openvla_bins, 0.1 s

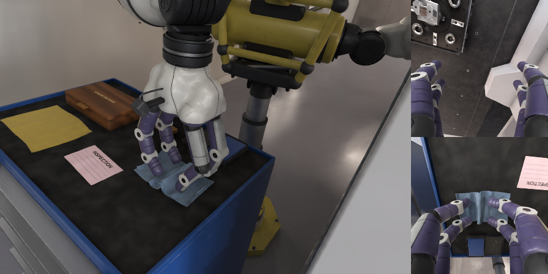R -58 67 597, -11 83 54, -78 -41 47, 44, tips 30 -35 234, 29 34 235, -29 35 235, -29 -34 235. L 868 99 540, -10 84 54, -91 -30 29, 202, tips 29 117 235, 29 -117 234, -29 -117 234, -29 117 234. Camera 417, 10 -84 -54

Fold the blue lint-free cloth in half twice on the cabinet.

127 130 130 128 128 128 56 128 128 128 128 128 128 128 128 128 128 128 128 128 128 128 128 128 128 255 128 128 128 128 128 128 128 128 128 128 128 128
